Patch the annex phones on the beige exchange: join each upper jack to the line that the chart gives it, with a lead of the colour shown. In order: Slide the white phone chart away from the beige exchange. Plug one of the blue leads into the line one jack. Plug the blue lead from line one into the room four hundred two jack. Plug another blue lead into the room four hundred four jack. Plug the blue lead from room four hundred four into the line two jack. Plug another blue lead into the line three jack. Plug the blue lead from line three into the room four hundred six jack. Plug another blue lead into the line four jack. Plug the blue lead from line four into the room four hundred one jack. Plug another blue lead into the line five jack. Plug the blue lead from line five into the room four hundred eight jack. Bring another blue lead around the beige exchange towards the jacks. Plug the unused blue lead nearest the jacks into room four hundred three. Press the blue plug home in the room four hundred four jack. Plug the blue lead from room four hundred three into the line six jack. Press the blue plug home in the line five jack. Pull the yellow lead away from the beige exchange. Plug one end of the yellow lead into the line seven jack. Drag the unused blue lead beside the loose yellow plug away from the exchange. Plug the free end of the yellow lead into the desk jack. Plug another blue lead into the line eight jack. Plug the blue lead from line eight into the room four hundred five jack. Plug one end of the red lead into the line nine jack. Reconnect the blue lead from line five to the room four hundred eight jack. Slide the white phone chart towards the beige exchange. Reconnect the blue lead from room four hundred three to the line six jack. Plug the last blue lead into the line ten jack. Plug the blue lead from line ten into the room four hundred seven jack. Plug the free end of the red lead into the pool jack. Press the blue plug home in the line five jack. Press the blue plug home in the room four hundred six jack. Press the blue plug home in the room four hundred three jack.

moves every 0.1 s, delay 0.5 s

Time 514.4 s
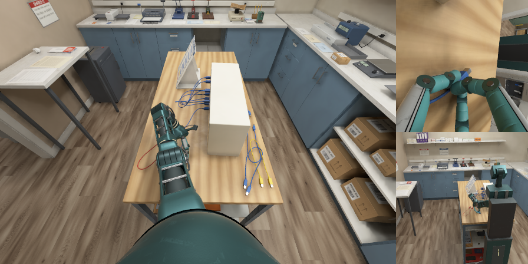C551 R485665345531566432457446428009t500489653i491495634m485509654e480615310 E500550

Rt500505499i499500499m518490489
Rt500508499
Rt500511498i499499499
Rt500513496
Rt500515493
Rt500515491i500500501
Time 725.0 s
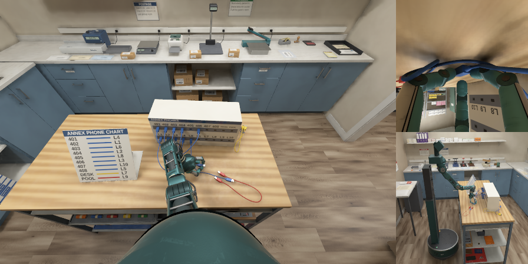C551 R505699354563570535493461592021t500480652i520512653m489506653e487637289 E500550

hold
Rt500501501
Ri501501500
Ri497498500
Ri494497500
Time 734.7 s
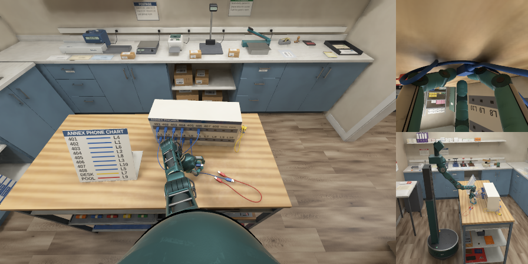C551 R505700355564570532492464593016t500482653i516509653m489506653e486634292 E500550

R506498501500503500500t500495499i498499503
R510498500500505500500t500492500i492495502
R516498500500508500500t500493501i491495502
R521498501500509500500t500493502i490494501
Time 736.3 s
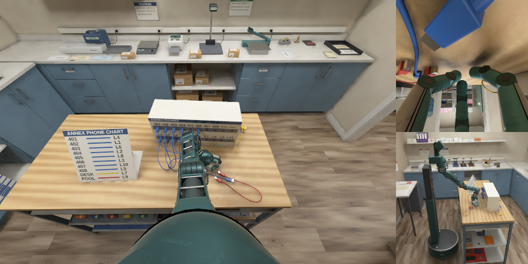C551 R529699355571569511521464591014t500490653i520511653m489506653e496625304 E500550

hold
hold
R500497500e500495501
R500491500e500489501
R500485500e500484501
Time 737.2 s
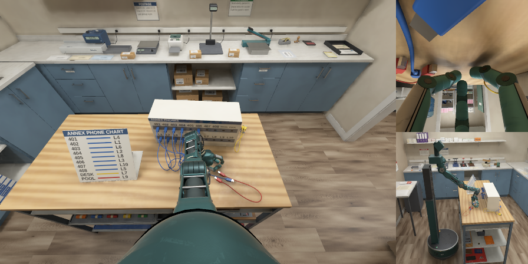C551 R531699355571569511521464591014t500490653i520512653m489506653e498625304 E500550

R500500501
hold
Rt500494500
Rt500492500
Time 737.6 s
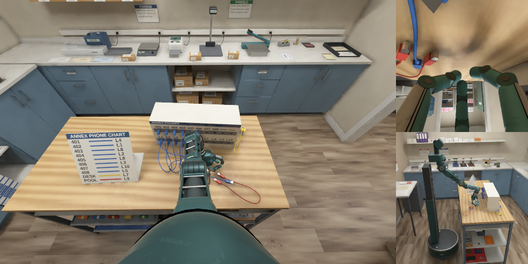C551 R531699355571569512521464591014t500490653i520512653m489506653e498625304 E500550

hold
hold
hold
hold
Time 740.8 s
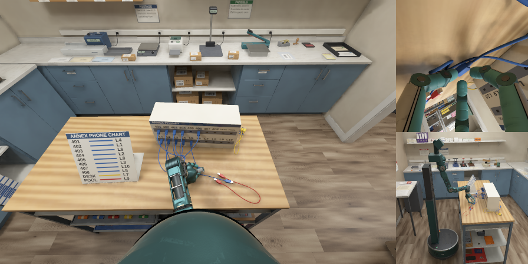C551 R502703348550565557513430570018t500483652i520512653m489506653e495649265 E500550

R503502507499505499500
R504501507499505499500
R504502507498505499500
R504501508498505499500
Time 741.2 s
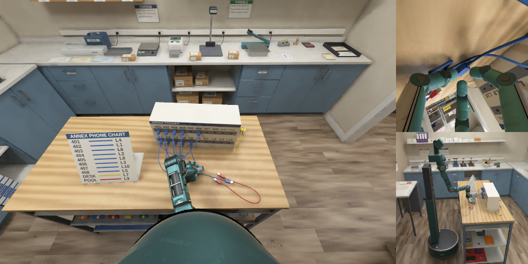C551 R503703350553565555514429570018t500483652i520512653m489506653e494648267 E500550

R504501508498505499500
R505501508498504499500
R504500508498503499500
R503500505
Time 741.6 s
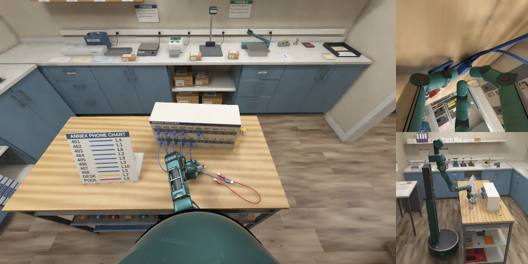C551 R504704352558564550517430570018t500483652i520512653m489506653e493647272 E500550

hold
hold
hold
hold
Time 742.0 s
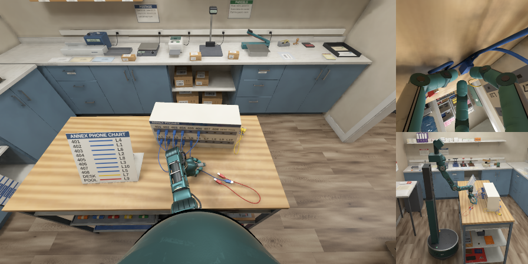C551 R506704355562565544521432571018t500483652i520512653m489506653e492644279 E500550

R500499501498500500500
R499497501
R498496502498500499500
R497496502498500499500
R497497502497500499500
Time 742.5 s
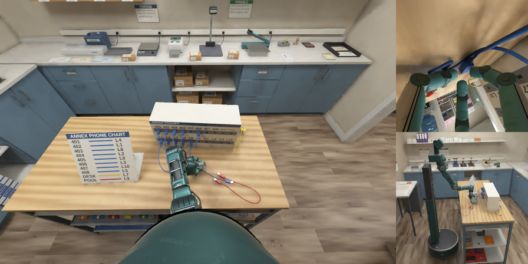C551 R506704356562565543521433571018t500483652i520512653m489506653e492643281 E500550

R498499501497500500500
R499501501498500500500
R500502501498500500500
R500503501
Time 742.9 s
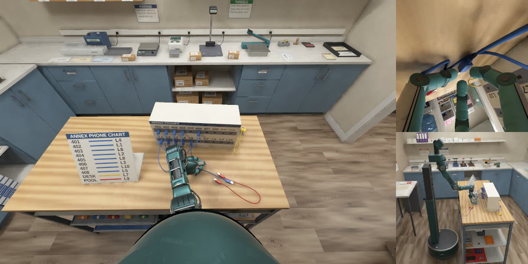C551 R506703356562566542521434572019t500482652i520512653m489506653e491642282 E500550

R501503502
R501504501
R501503501
hold
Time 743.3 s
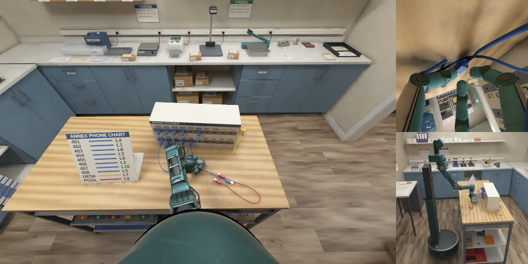C551 R505702356563567540520437575019t500482652i520512653m489506653e490640284 E500550

hold
hold
hold
R500500500
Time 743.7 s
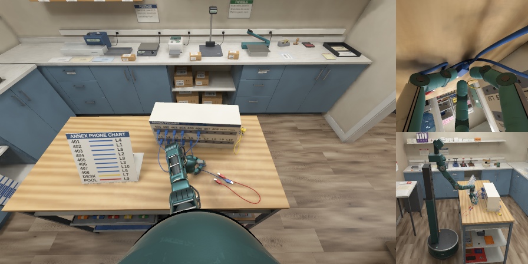C551 R505704357563567539520438575019t500482652i520512653m489506653e490640285 E500550

Re499508499
Re501514499
Re501517499
R500500501e500514499
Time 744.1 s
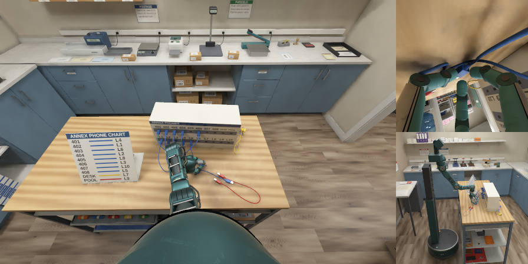C551 R505704357563567539520438575019t500483652i520512653m489506653e490640286 E500550

R500501501e500510500
hold
hold
hold
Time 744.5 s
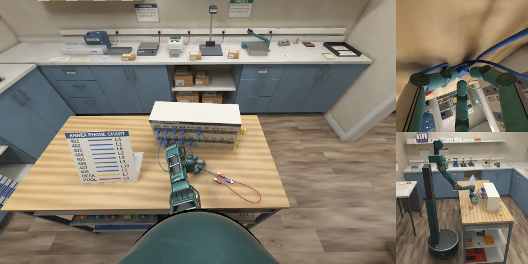C551 R505702357563567539520438575018t500483652i520512653m489506653e490640285 E500550

hold
R500500501495497498500
R499501503490495497500
R499501504487494496500
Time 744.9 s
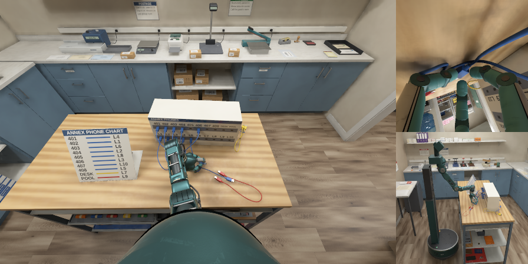C551 R505697357563567539520438575018t500483652i520512653m489506653e490640285 E500550

R498501504486495496500
R499501503486497496500
R500502503487499496500
R501502502490500497500
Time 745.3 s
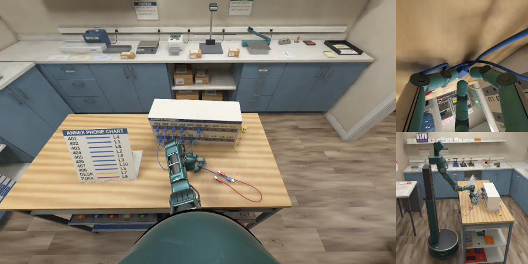C551 R505698357563568538519439577018t500483652i520512653m489506653e490640286 E500550

R502500501493501498500
hold
hold
hold
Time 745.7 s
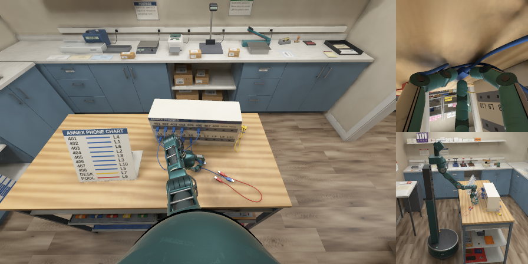C551 R505698358564570530510454588019t500483652i520512653m489506653e487632295 E500550

hold
Rt500502500i499499500
hold
hold
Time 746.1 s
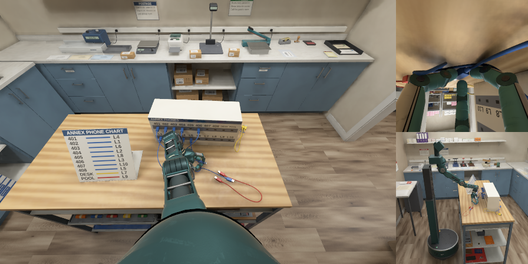C551 R505698358567571522508463593019t500482652i520512653m489506653e484622305 E500550

hold
Ri498499499
Ri497498499
Ri496498498
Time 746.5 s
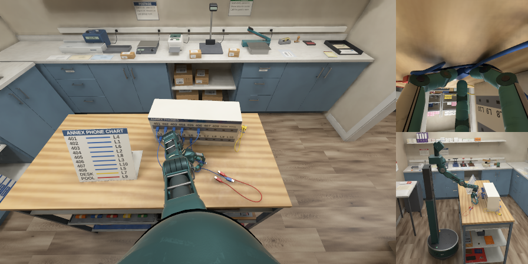C551 R505698358567571522509463593019t500483652i520512653m489506653e484622305 E500550

hold
hold
Ri499499500
Rt500501500i500500501
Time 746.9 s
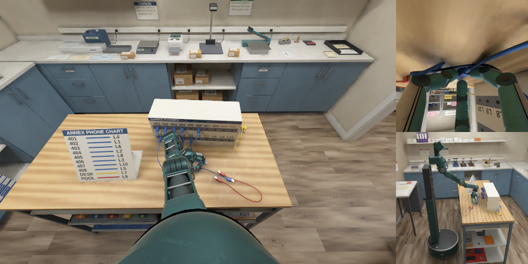C551 R505698358567571522509463593017t500484652i520511653m489506653e484622305 E500550

Rt500505500i502501501
Rt500515498i502501501
Rt500514500i502501501
Rt500515497i501501500
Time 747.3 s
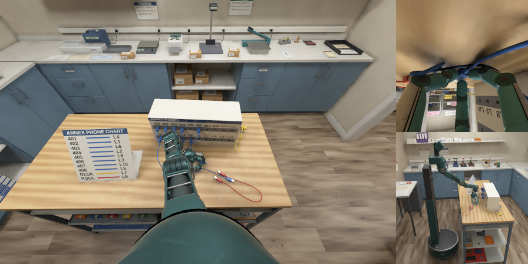C551 R505698358567571522509463593016t500484653i517510652m489506653e484622305 E500550

Rt500513495i499500499
Rt500508494i497498498
Rt500500496i494497497
Rt500494499i492495496
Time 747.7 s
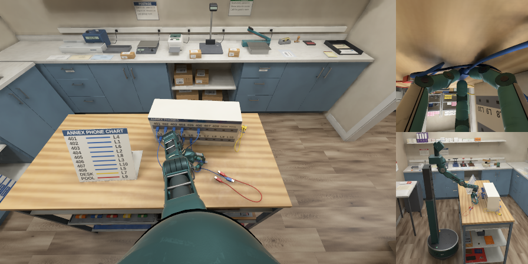C551 R505698358567571522509463593013t500490653i519511653m489506653e484622305 E500550

Rt500494501i490494496
Rt500492503i491495497
Rt500491504i495497499
Rt500496502i500500502m503498498
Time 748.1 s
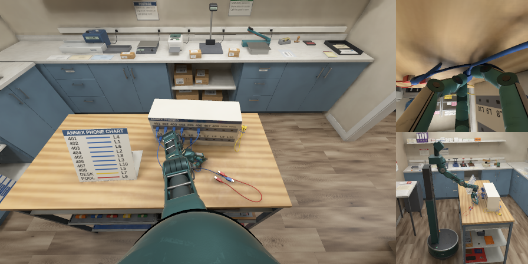C551 R505698358567571522509463593011t500502651i522512653m488507653e484622305 E500550

Rt500501500i505503503m504498497
Rt500504499i509505504m505497497
Ri508505502m502499499
Ri502501500m499501501
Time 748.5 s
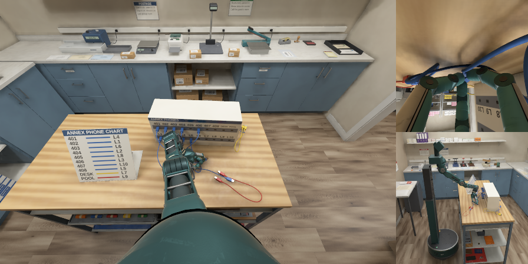C551 R505698358567571522509463593007t500494651i514508650m488507653e484622305 E500550

Ri498499498
Rm498501501
hold
hold
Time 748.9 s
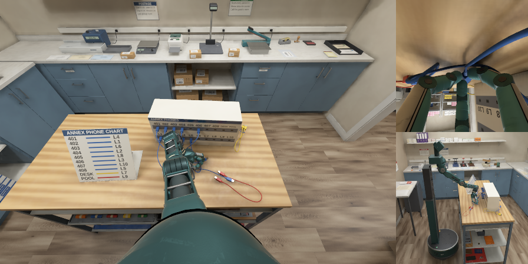C551 R505698358567571522509463593009t500492652i518510654m492505651e484622305 E500550

hold
hold
Rt500495500
Rt500489500
